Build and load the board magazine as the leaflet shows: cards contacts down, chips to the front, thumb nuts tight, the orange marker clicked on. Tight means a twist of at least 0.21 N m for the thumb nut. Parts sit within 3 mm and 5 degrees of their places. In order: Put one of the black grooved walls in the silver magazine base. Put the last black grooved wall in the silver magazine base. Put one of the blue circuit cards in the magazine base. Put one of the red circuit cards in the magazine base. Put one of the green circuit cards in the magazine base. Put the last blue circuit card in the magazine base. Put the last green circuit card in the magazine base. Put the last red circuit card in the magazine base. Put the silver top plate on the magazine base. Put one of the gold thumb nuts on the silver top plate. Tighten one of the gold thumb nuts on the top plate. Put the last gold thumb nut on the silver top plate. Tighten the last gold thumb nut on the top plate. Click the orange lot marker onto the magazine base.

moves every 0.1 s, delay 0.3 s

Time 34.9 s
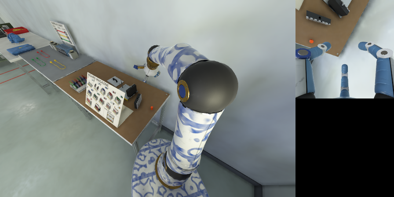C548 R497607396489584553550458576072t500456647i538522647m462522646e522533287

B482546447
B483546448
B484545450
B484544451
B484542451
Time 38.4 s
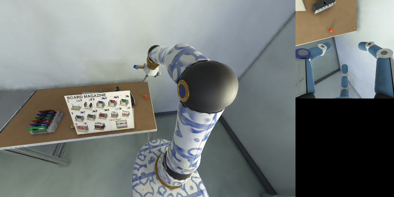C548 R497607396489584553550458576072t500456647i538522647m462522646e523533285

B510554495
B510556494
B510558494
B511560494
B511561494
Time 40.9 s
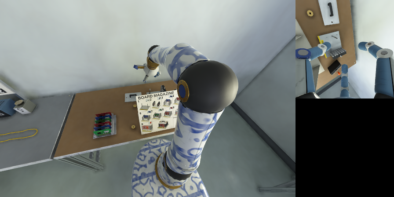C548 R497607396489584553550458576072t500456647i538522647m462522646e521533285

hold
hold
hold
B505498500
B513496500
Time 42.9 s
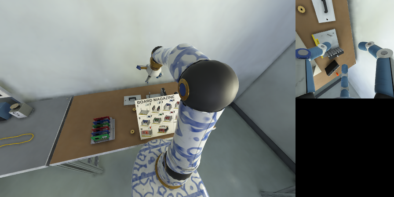C548 R502610396489585551553461575072t500456647i538522647m462522646e521533286

R557528503491510505500
R557528504490511504500
R556528504490510504500
R556528503491510504500
R557528503491511503500
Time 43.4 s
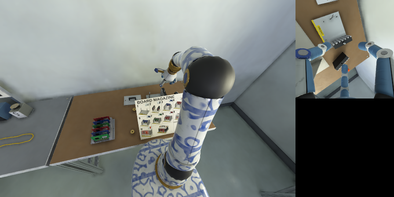C548 R530624397489591540567477571072t500456647i538522647m462522646e526536295

R556528503491511502500
R550526503492510502500
R543524502493509502500
R530521502494508501500
R519518503495506500500
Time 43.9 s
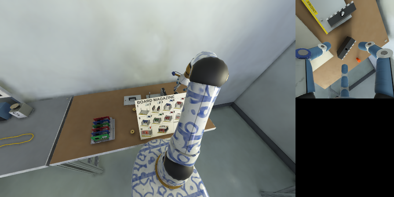C548 R560639398489596525581493559072t500456647i538522647m462522646e537544311

R509510502497503500500
hold
hold
hold
hold
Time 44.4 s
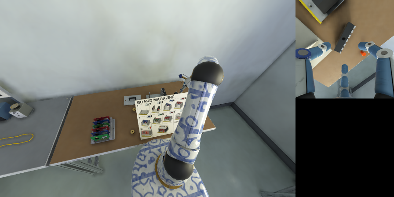C548 R571648399489598518586500550072t500456647i538522647m462522646e544553321

R500500500
R500506501
R499515504
R499526507t500501500i499499500m501500500
R498535509t500507499i491495498m509495499
R497538509t500502500i498499500m502499500
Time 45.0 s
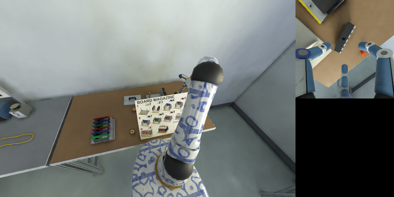C548 R571649399490598518586500551072t500456647i538522647m462522646e544553322

R497537508t500506499i493496499m507496499
R497532506t500500501i502501501m499501501
R497526505
R498517503
R499508501t500499500
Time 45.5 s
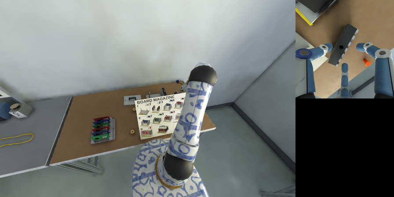C548 R570666403489598517586500551062t500460646i533519646m466519646e546562329

hold
hold
hold
hold
R499498500
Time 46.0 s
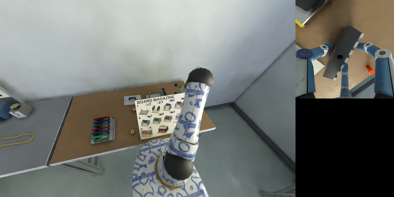C548 R569674404490598518586500551064t500460647i535520647m466520647e547566333

R499497500t500503500i497499500m503498500
Rt500505500i495497500m505497500
Rt500505500
Rt500505500i495497500m505497500
Rt500505500i495497500m505497500
Rt500505500i495497500m505497500
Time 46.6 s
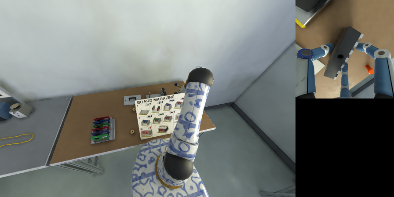C548 R569673404490598518586500551057t500463647i532518647m469518647e546565332

Rt500505500i495497500m505497500
Rt500503500i495497500m505497500
Rt500500499i495497500m505497500
Rt500499500i495497500m505497500
Ri495497500m505497500
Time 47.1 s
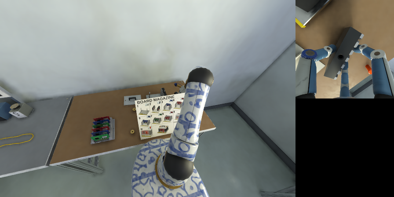C548 R569673404490598518586500551042t500470647i525514647m476514647e547565332

Ri495497500m505496500
Ri500500499m506496499
Rm506496499
Rm506496499
Ri501500500m506496499
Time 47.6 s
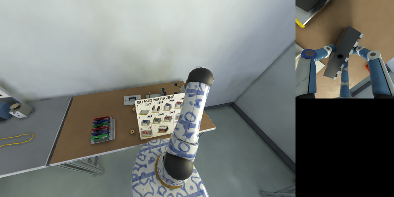C548 R569673404490598518586500551034t500468647i519511647m482511648e546565332

Rt500507498i495496498m506495496
Rt500516494i483490492m516489489
Rt500525489i474485484m524483481
Rt500526488m523482481
Rt500527488i487487490m516482486
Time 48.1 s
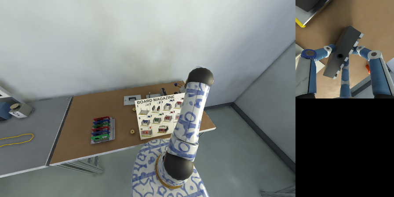C548 R569673404490598518586500551029t500469647i518510646m488510647e546565332

Ri489486491m513481488
Rt500525489m512480488
Ri490485491
Rt500526489m511479488
hold
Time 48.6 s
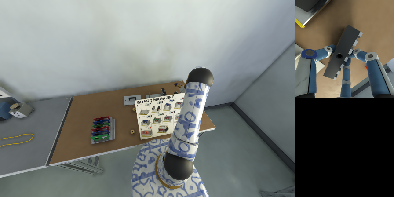C548 R569674404490598518586500551018t500470646i508509642m496509643e546566332

Rt500526488i491484491m510479488
R499498500m509478488
hold
Rt500527488i492484492m508478488
hold
Ri493485493m507478489
hold
R500493499i494484492m506477489
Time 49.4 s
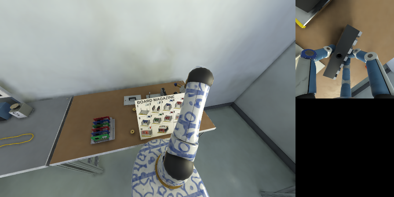C548 R569673404490598518586500551018t500469646i508508642m496508643e546565332

R500482499
R497470500500501501500t500528487i495484493m505477489
R491460502500504501500
R482456504500507501500i496484493m505478490
R472457505499508502500
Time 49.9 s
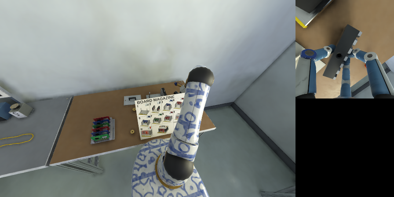C548 R569670404490598518586500551018t500469647i508507642m496507643e546564331

R466460506499509502500i497483493m504478490
R463462507499510502500
R459465505500511503500
R455470503500511503500
R452478501499511503500
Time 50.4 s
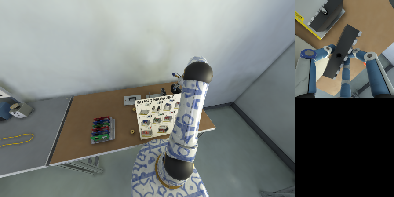C548 R558649407490598519592502540018t500468647i508507642m496507643e537555325

R449486499499510503500
R449492497500509502500i498483494m504479491
R450495496500507502500
R457497496499506502500
R467497497499504502500
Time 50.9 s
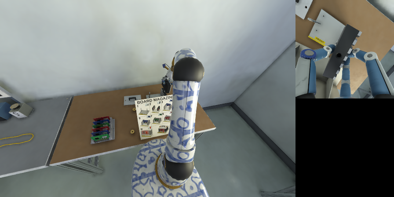C548 R534635409489597521598506521018t500468647i508507642m496507643e525549319

R480497498500502501500
R492498499
R498499499
hold
Rt500530486
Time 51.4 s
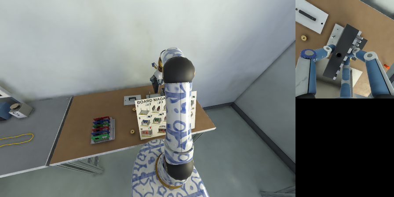C548 R514634407489597522599508511018t500468647i509506643m496507643e517547316

R496502500500500501500
R489506499500500503500
R482511499500499504500
R478516498501499504500
R481518498501499504500
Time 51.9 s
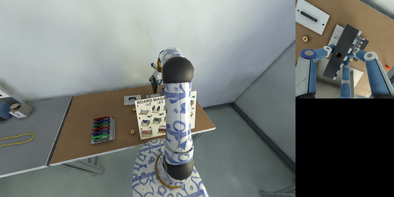C548 R512635407488597522599509511018t500468647i509506643m496507643e516547316

R490518499
R498516500500500501500
R500513500m503479492
R500508499
hold
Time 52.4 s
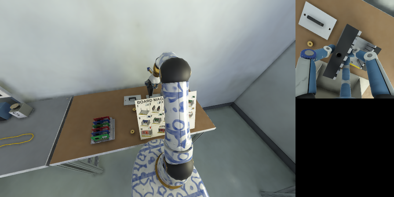C548 R504644407483596522598515512018t500468647i509506643m496507643e515548318

R500507501
hold
hold
R500500500
R500493500
